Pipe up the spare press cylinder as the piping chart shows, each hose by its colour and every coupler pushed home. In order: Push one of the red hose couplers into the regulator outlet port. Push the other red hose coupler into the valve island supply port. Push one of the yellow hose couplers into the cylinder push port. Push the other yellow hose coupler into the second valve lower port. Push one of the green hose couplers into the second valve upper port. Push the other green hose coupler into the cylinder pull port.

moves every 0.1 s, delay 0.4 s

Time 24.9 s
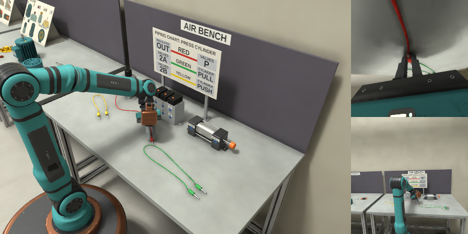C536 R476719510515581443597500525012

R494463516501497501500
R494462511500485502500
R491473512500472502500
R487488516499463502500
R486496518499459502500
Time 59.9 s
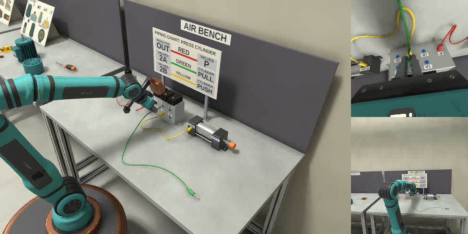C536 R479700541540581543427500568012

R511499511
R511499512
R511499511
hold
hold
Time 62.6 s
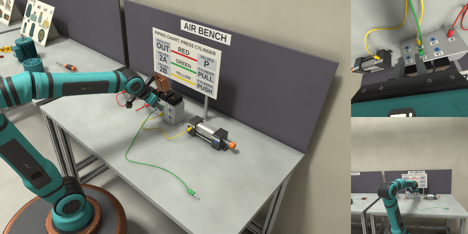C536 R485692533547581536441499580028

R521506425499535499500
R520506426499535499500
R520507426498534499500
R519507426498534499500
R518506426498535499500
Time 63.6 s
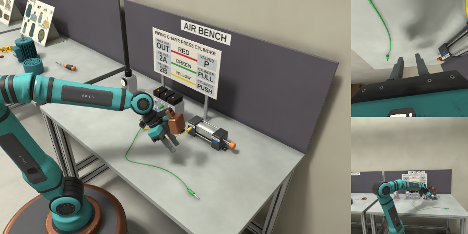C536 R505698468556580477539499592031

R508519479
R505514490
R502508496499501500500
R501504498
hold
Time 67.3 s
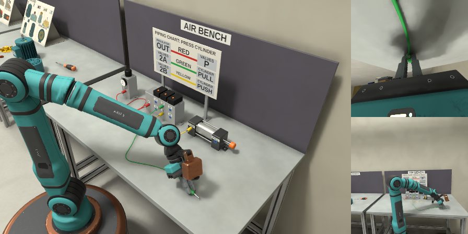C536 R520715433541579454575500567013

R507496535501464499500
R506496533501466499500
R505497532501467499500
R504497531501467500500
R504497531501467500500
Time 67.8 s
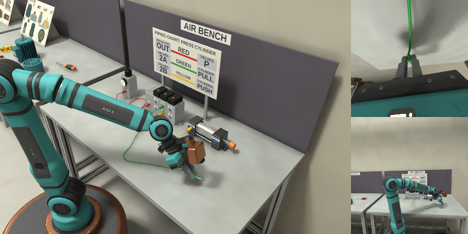C536 R522709446556579476539501592013

R504497532501467500500
R503497535501464499500
R503497537501462500500
R503497540501459500500
R504497540501460500500
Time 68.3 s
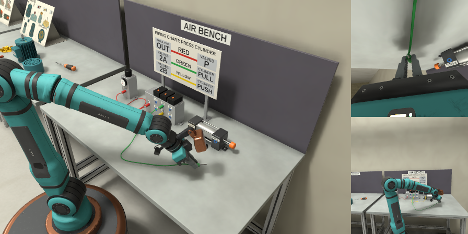C536 R525708460561579506489501599013

R511501537501468500500
R518503531501480500500
R518506522
R513504513501496500500
R507501507
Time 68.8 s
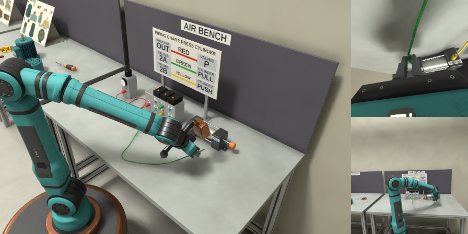C536 R526707476547579539436501577012

R504500504
hold
hold
hold
R505499501
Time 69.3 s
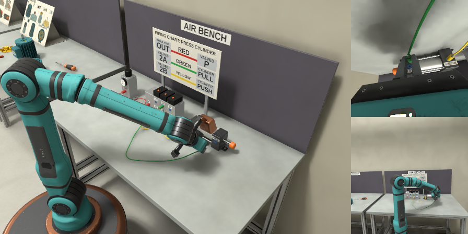C536 R533709484542579545426500567012

R511499503
R514499504
R513499505
R510498506
R508498507
R507498507
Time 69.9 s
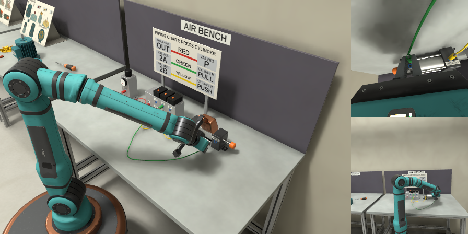C536 R535710485542579545426500568012

R506499508
R507499509
R509499511500501500500
R510499511
R511499512
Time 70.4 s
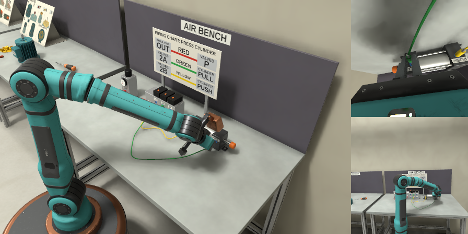C536 R541710488541579545426500567013

R510499511
R511499511
R507499508
hold
hold
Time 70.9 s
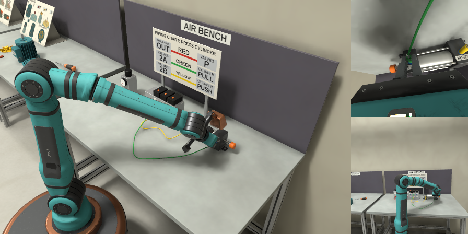C536 R544710492540580545426500567013

R501499501
R499499499
R498499498
R497499498
hold
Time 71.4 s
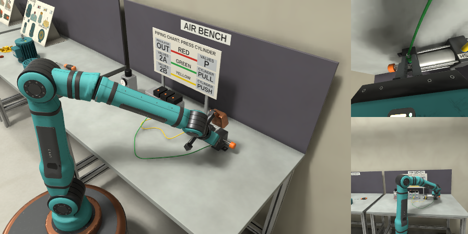C536 R545710493540580544426500568013

hold
hold
R499498499499500500516
R499498500
hold
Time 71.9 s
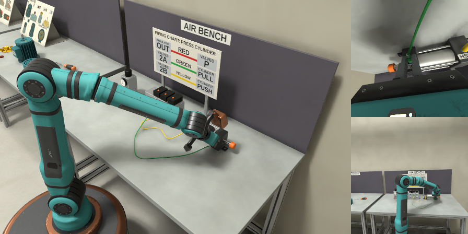C536 R545710493542579545426500568013

R497496499500500500500
R493486494
R486474487500500500508
R479462479
R473455474500500501513
R470451469499500501500
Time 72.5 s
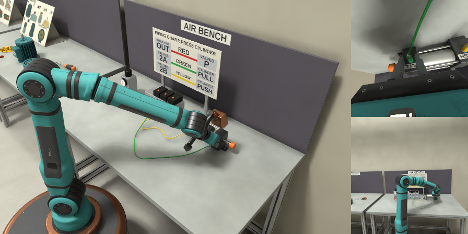C536 R545709493541579545426500568029

R468452468499500501508
R470456470
R475463474499500501500
R482474482
R488484489
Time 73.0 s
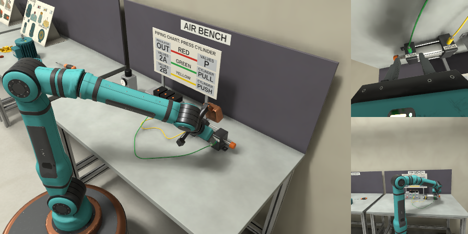C536 R535692482541580544426500568057

R494492494
R497496498500500500503
hold
hold
hold
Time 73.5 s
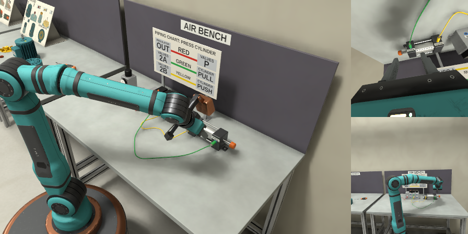C536 R526679473540580544426500568057

hold
hold
hold
hold
hold
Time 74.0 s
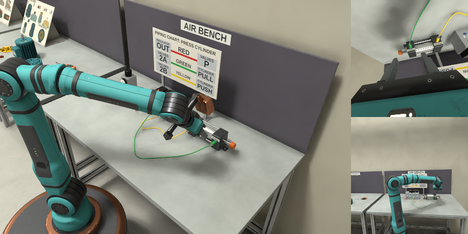C536 R526679472540580544426500568060

hold
hold
hold
hold
hold
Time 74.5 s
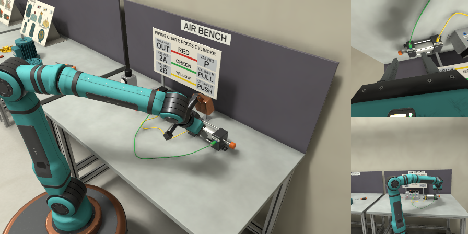C536 R526679472540580544426500568060

done
